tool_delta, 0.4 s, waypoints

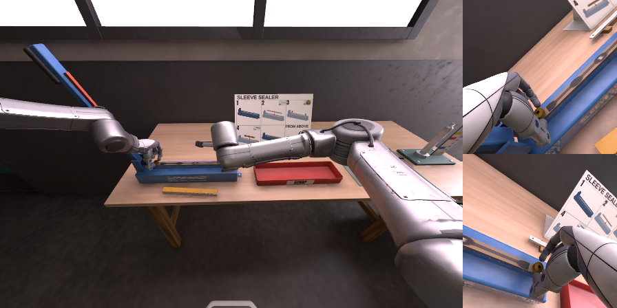R -19 461 494, 0 100 0, 16 0 99, 14, tips 16 30 122, 18 72 123, 7 47 80, -11 43 71. L -322 461 483, -1 100 0, -17 0 -99, 14, tips 16 -30 122, 18 -72 124, 7 -47 80, -11 -43 72. Base. Head 0 40. Camera 551, 0 65 76, 100 0 0

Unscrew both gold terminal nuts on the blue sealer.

R501499499500500508500t500500500i500500500m500500499r500500500 L499499499501502507499t500501500i500500500m500500500r500500499 B500500500
